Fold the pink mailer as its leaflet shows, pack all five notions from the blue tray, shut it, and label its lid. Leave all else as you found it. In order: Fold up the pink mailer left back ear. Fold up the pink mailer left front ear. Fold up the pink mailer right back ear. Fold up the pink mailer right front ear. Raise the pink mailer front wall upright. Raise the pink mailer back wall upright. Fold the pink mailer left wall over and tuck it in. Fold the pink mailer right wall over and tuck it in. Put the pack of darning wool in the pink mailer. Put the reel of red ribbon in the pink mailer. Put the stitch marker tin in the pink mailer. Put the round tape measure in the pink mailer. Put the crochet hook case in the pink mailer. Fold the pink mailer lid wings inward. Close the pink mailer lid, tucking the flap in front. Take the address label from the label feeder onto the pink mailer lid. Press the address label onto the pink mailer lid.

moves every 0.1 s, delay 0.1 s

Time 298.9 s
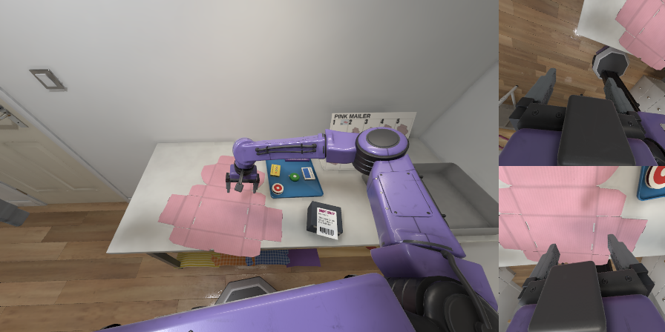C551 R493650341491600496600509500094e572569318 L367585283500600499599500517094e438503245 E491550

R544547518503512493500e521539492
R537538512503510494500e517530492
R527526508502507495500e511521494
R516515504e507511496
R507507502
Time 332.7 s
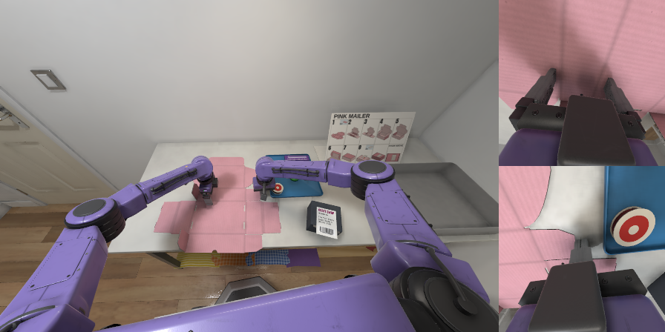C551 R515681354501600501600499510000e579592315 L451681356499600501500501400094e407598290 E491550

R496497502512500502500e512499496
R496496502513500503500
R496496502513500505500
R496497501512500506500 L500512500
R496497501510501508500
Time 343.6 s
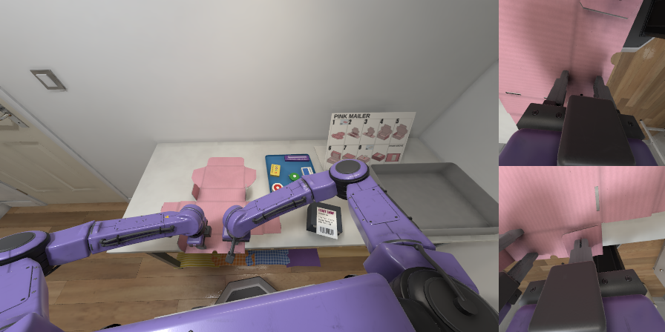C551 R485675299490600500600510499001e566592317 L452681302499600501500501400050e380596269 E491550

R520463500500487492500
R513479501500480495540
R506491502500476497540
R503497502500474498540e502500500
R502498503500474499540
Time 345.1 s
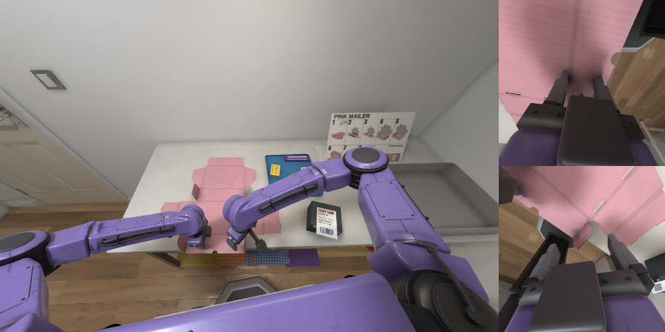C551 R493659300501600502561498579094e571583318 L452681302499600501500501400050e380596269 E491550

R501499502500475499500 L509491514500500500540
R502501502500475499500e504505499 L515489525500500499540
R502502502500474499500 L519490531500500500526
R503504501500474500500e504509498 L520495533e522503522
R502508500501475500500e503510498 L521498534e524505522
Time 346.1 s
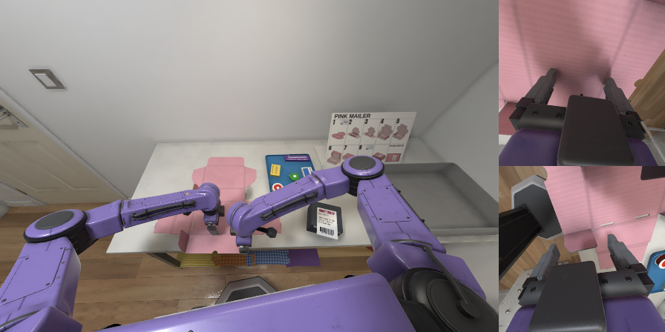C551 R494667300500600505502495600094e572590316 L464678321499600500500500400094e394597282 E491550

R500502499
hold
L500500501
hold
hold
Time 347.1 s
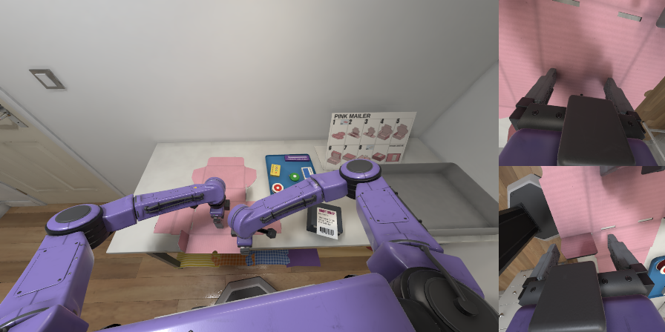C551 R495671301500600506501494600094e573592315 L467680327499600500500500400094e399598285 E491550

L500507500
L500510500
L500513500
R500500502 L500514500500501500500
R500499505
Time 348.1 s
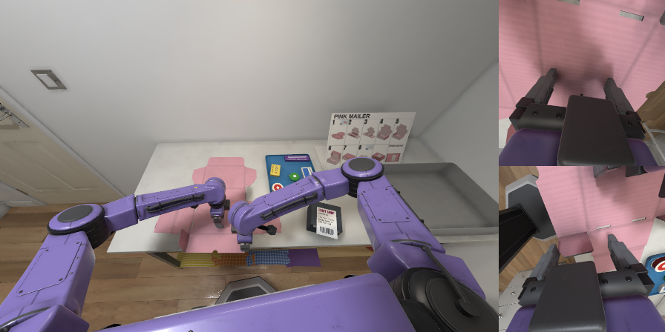C551 R495668304500600508501492600094e573591317 L467681329499600501500501400094e400598286 E491550

R500483527503500500500
R500486531503500500500
R501490534504501500500
R501494536504501499500
R501497537504501499500e502497500
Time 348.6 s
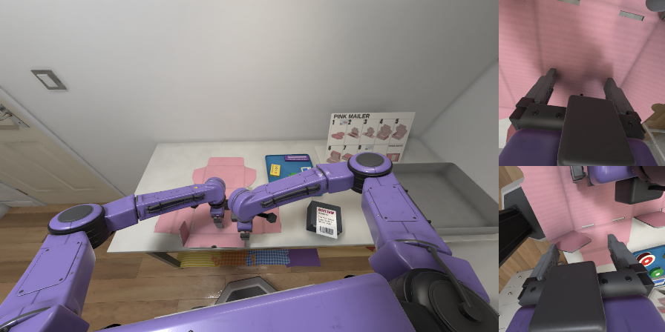C551 R495662313499599510501490599094e575587318 L467681329499600501500501400094e400598287 E491550

R501501537505500499500e502501499 Le500509496
R501505537505500500500e502504499 L500510499500502499500
R500509536505500500500e501506499 L500492497500502496500
R500512534505500500500 L500470496500501493500
R500512524 L500447495500501490500e473478489
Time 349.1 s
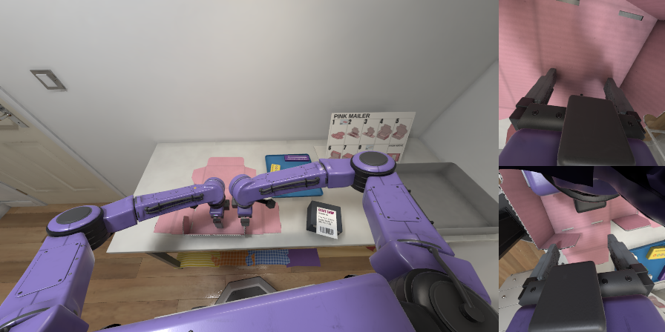C551 R495660325500599513501487599093e576585317 L467680327501600500500500400094e399599285 E491550

L499434493501500488500e470473487
L502444478500500486500e467481479
L505462462500500484460e464490470
L509485450499500483460e467502465
L511505447499500484468e473510465
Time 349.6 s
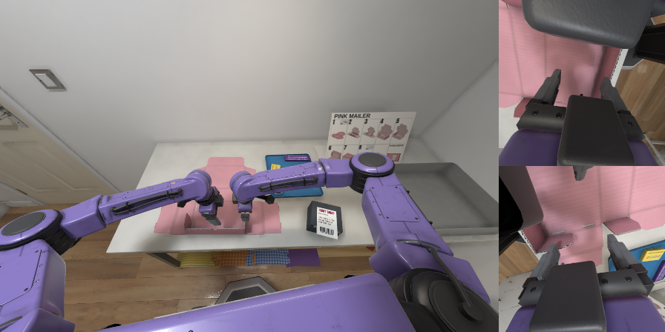C551 R495662329500599516501484599093e576586316 L468660320518598501500501400062e387591278 E491550

R500505500 L514529460499500489500e488521476
L515544476e502527489
L512540491e508523498
L507525498e506513501
hold
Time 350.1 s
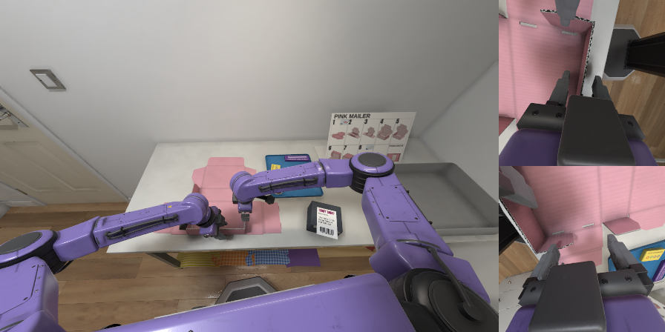C551 R495662329500599516501484599093e576586316 L473671307530595500500500400045e383599270 E491550

L500502500500500499460
L500500500500500500460
L500500500500500500469
hold
R500503502500500500500
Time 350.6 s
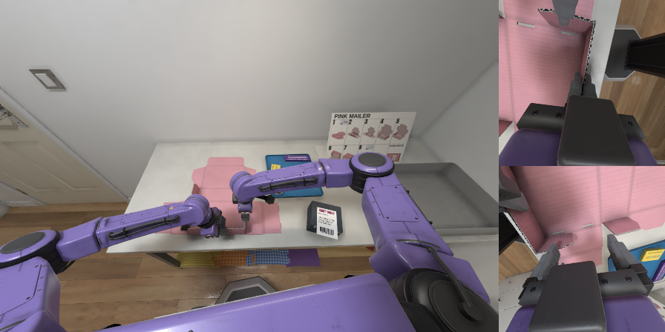C551 R495662330500599516501484599093e576586316 L473672307530595501500500400007e383599270 E491550

R500491511494500500500
R500479524487500500500
R501476542482501500500e492492503
R501483553479500500500e482499504
R501496559478500500500e470508504
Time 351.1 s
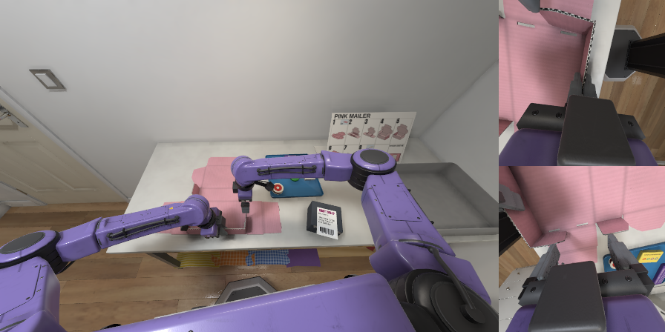C551 R495656337500600502501498600094e575584317 L473672307530595501500501400007e383600270 E491550

R501508557479500501500e460513504
R500528541485500501500e461521501
R501544522e472526497
R501542507497500500500
hold
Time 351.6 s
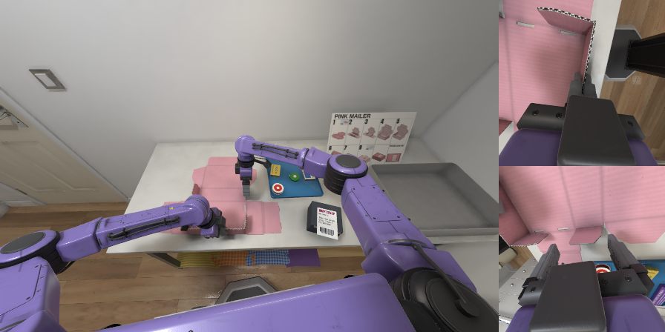C551 R495664355500598479501521598094e562590317 L473672307530595501500501400007e383599270 E491550

hold
hold
hold
hold
R500505495 L499504500
R500509489 L499506500
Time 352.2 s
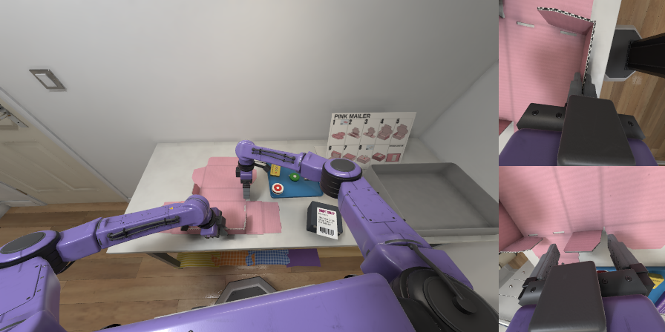C551 R496669355500598479501521598094e560593317 L473672307530595501500501400007e383600270 E491550

R500505483
R500496480501500500500 L499507500
R499487479
R498483476 L500507500499500500500
R499483474500500500500e515492501
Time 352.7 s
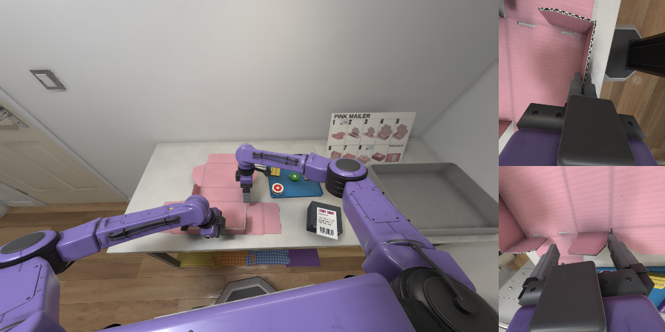C551 R495669350500598481501519598094e564592317 L473673307530595501500501400007e383600270 E491550

R498485472e514494500
R499489470
R499492468
R500496467498499500500
R500500466498500500500
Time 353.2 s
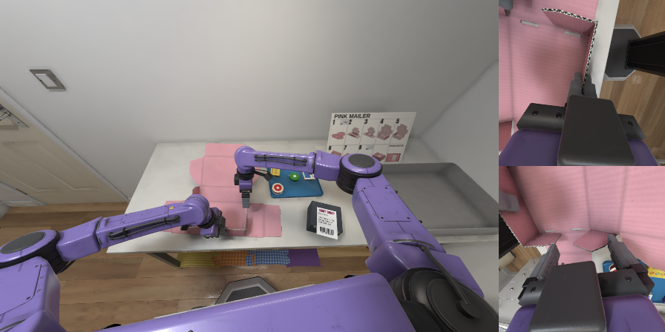C551 R495662341500599484501516599094e570588317 L473672307530595500499501400007e383599270 E491550

R500506467500500500500e511503497
R500510469501500500500
R500516472505500500500
R500519475508500500480
R499520485509500500500
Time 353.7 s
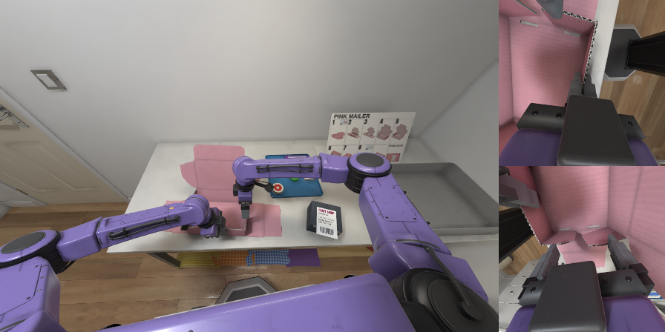C551 R495661329500599489501511599093e574587317 L473673308530595500499501400007e383600271 E491550

R499519496507499500500
R499512502505499500500
R499510504 L500507502499499500528
hold
L500506502
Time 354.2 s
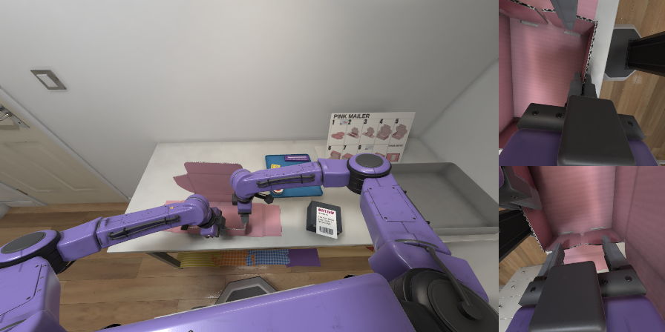C551 R494664326500600501500499600073e574587317 L473673308530595500499501400009e383600271 E491550

L499501503500499500500
L498496502
L493478503
L486459504500499501500e486479494
L472452507499496504500e480472489
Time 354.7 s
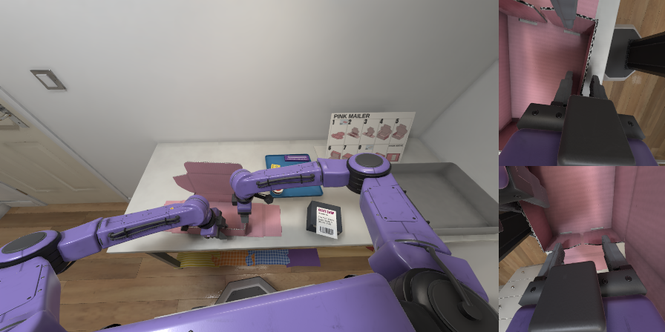C551 R494664326500600501500499600073e574587317 L473673308530595500500500400035e383599271 E491550

L457458509498492508515e480473485
L444472512497487512500
L437483515496484514500
L440492515495481512500
L448498514495478509500
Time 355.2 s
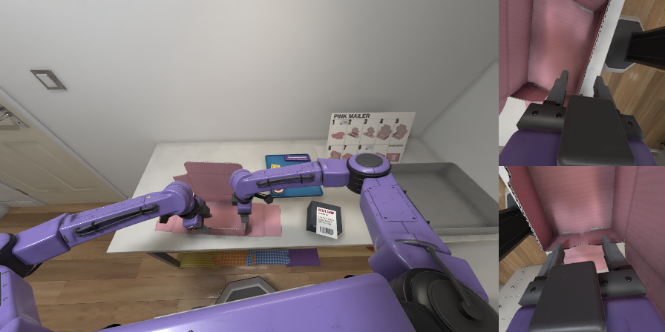C551 R494664326500600501500499600073e574587317 L456657311520598502511500401050e375589265 E491550

L456502513496476506500
L461504512497475505500e492496486
L463505512498475504500
L463505512498475504500
L463505513498475504500
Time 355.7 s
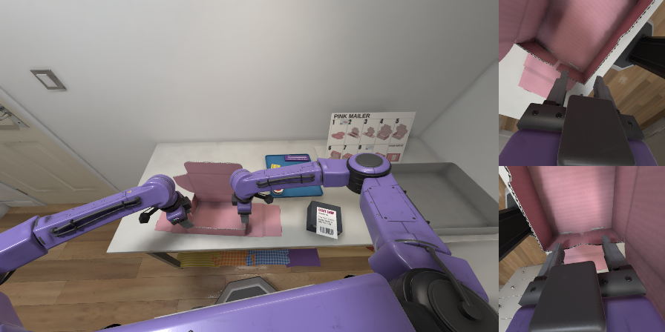C551 R494664326500600501500499600073e574587317 L438657315510599502542497409050e371584259 E491550

L463504513498475504500
L464503512498475504500
L463503511498475503500
L463503511498475503500
L463504512498475503500e498500494
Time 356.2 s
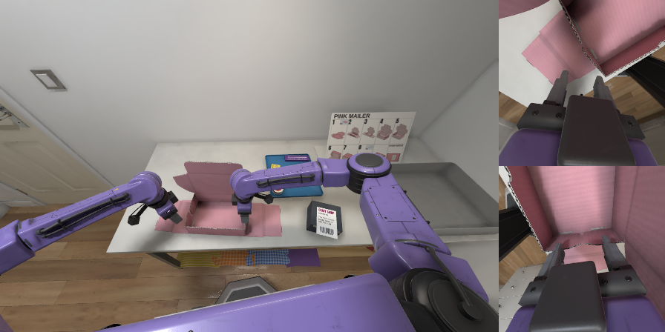C551 R494664326500600501500499600073e574587317 L423658319505600502571498429050e369582255 E491550

L462507513498476503500
L461513513498476503500
L459520513498475502500
L457528513499475502460
L454535514499475501460
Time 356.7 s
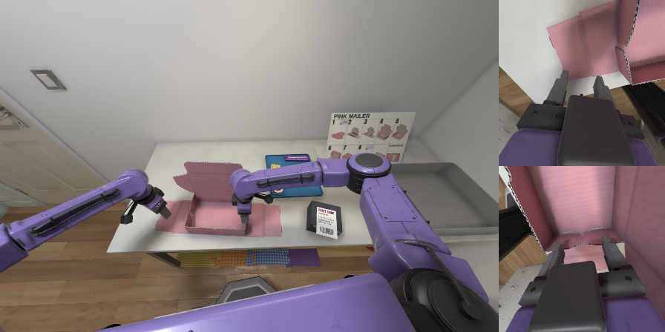C551 R494664326500600501500499600073e574587317 L408661323501600500590500457050e368582253 E491550

L453539514500476501463
L461542513500480500500e504514504
L472541510500486500500
L485531506
L493517504
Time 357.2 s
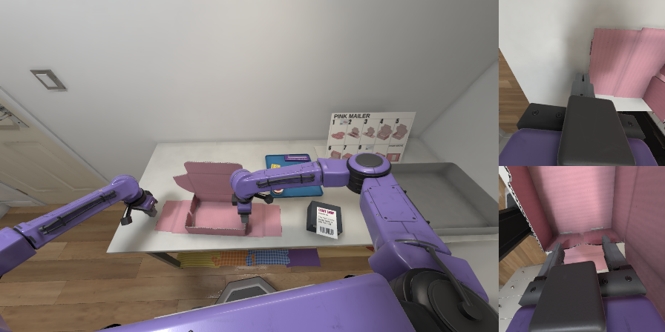C551 R494664326500600501500499600073e574587317 L392676328500600499599500487002e370587255 E491550

hold
L499502502
hold
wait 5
L499503504
hold
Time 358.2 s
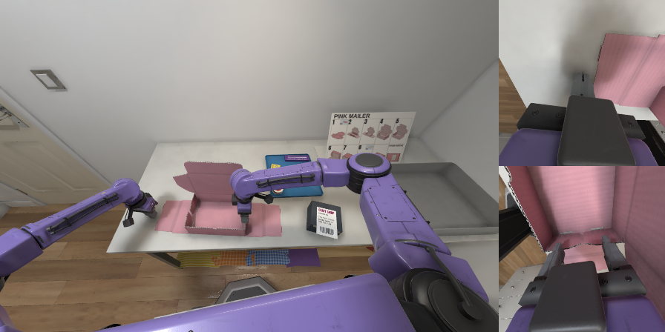C551 R494664326500600501500499600073e574587317 L390680328500600499599500489002e370588256 E491550

hold
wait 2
L505504506500502500500
L509507509500504500500
L511508509500505500500
L510508506
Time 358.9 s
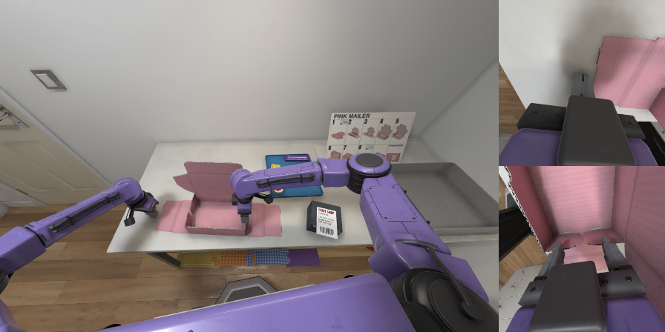C551 R494664326500600501500499600073e574587317 L391681330500600500599500488002e371589257 E491550

L508506503
L507505502
L506504502
L506503502
L505502502
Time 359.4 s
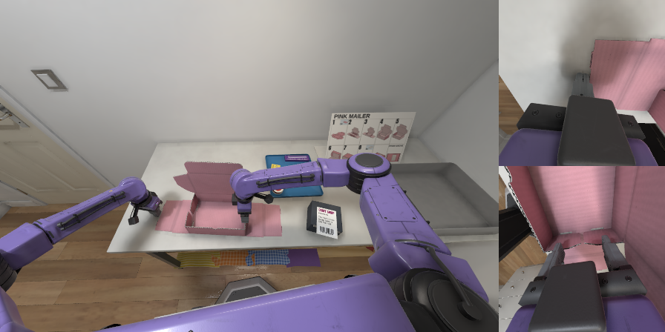C551 R494664326500600501500499600073e574587317 L393682331499600500599501484000e372589259 E491550

L504501502
hold
hold
L502500502508500499500
L503498502515500498500
L503496502521500494500
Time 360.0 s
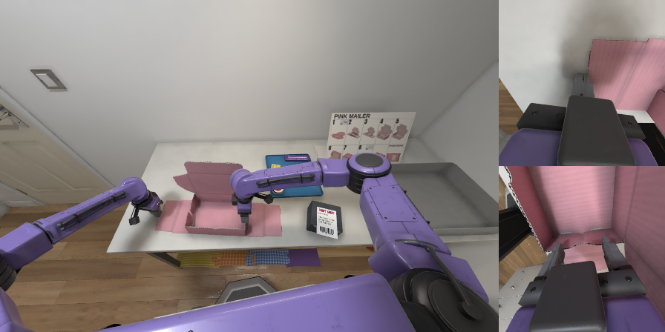C551 R494664326500600501500499600073e575587317 L394681331499600501599501485001e372589259 E491550

L504495501521499490500
R502509502499501500500 L505494501515495485500
L506494500508491481500
L507495500501490478500
L507496500497491476500e499504492
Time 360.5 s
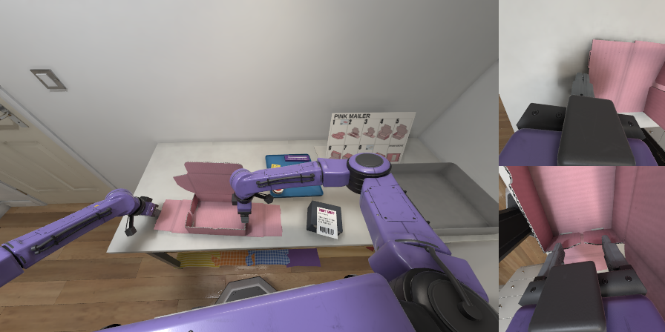C551 R494664326500600501500499600073e575587317 L395680331511596524599492489000e367587247 E491550

L508496501495495475500
L508497501494498474500
L509498502494502474500
L510498502495505474500
L512498503495508474500
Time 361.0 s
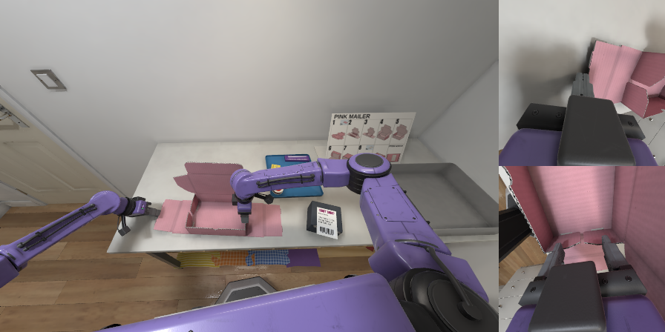C551 R494664326500600501501499600073e575587317 L396679330540589520591460498000e367589245 E491550

L515497503494509475500
L519497502493510476500
L522496501491509477500
L524496499489509478500
L527495499488508479500
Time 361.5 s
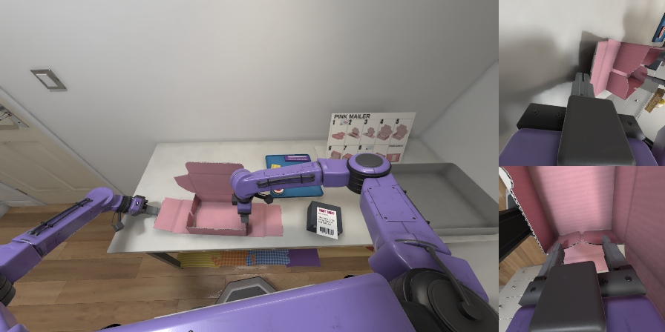C551 R494664326499600501501499600073e575587317 L401678330569572507573432494001e372596254 E491550

R502510502 L526488499491505484500
L524480500494503492511e501501503
L524475501498501501500
L526475501500501508540
L526479501501500513540
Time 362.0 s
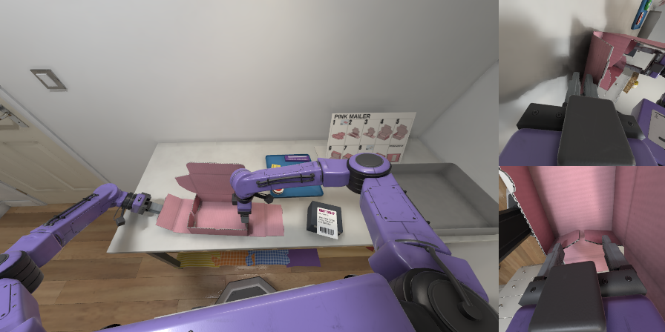C551 R494664326500600500501500600074e575587317 L410672329581559495559419498012e376598259 E491550

L525484500501500514525
L519490500
L511496500500500506500
hold
hold
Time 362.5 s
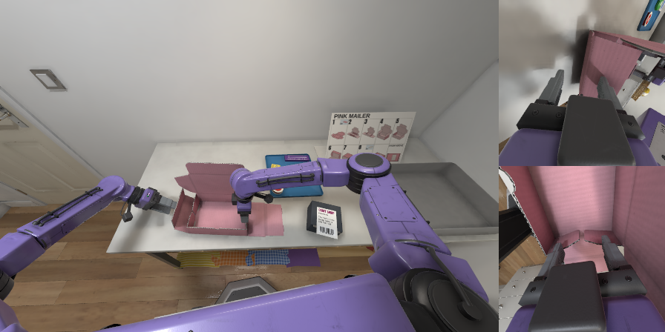C551 R494664326499600500501500600073e574587317 L418665329571570496570429497066e371592255 E491550

hold
hold
L515502500499500500503
L530502500499500500503
L541501500499500500495
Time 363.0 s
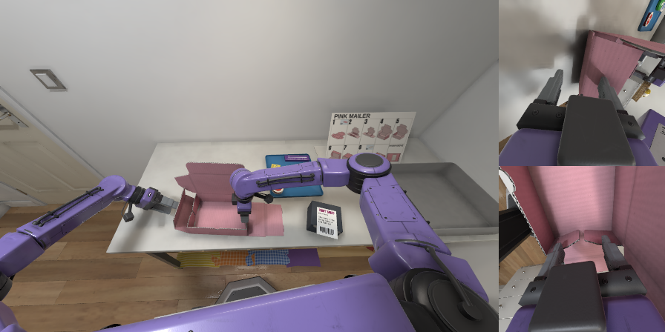C551 R494664326500600500501500600073e575587317 L420665329571571496571429497069e371591255 E491550

L541500500500500502489
L535497500500500507500e502498505
L528496500500500514500
L524497500500501520500
L522501500501501523497
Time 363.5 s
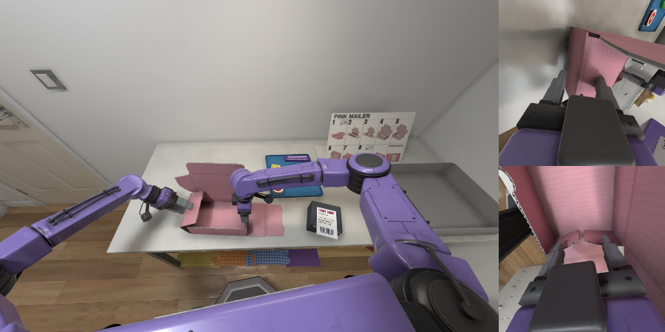C551 R494664326500600501501499600073e574587317 L434664328565576496576435498058e372591257 E491550

L521506501501500525507
L518513501502500526500
R502508501 L511522501501500526500e514497526
R502507501 L505530500501500525496e516501526
R501506501 L500532501501500525500e518504526
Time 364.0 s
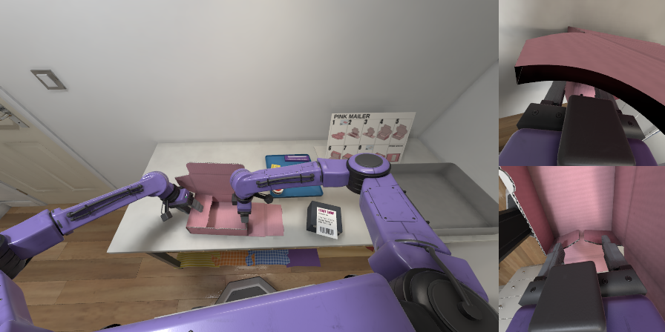C551 R494664326500600501501499600073e574587317 L441667328535594498594465496055e375586265 E491550

R501505501 L497528502502500525492
R501504501 L495518505507499520500
R502503501 L494510507513499514494
L495504509518499509500
R501503501 L495501510521500506494
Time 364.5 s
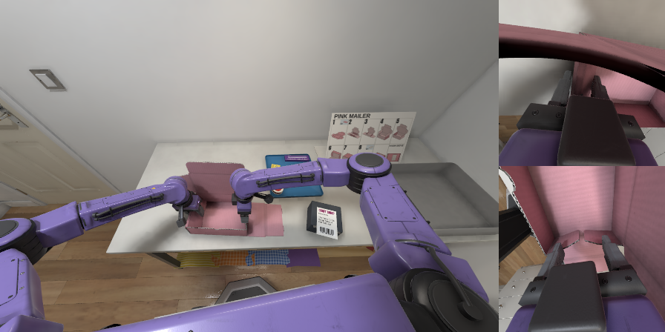C551 R494664325499600500501500600074e574587316 L440676328508599506600492496041e380587272 E491550

L496500510521500505500e491503487
L496499510521500505493e492506487
L496499510521500505500e493509487
L497498510522500505493
L497498510522500505493
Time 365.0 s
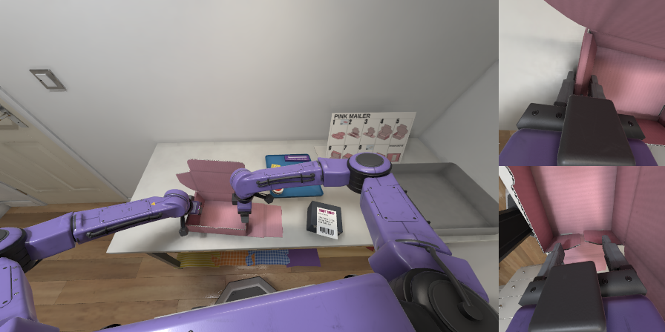C551 R494664326500600501501499600074e575587317 L438675332502594534600500495028e377588268 E491550

L496499510521499505490
R500501501500500500500 L501501499496500499490
L502503496489500498490
L503503495487500498490
L502502498495500501490
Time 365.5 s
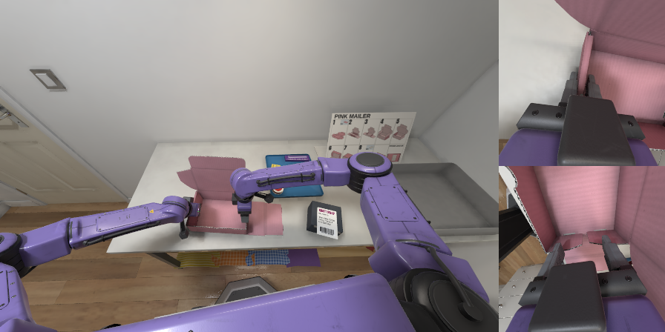C551 R494663325500600500501500600074e575586316 L438674333502591541600500495018e376588265 E491550

hold
hold
R500501501 L500502502503501503505
R500499501 L500502504508501505503
R501497501 L500502506512501507500e502511499
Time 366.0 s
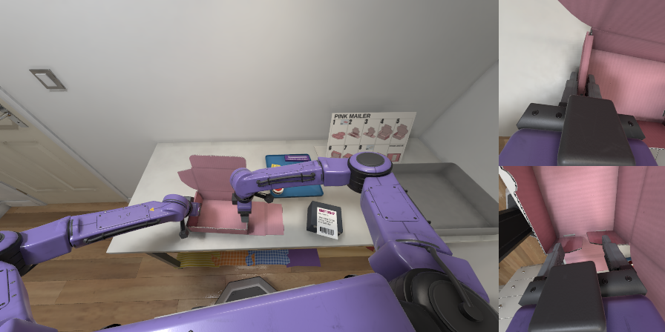C551 R494663326500600501501499600074e575586316 L438674333502591541600501495022e376588266 E491550

R501497500 L500501507513500507490
R500497500 L500503505510500505490
L499505503506500504492
L500508501
L500510500
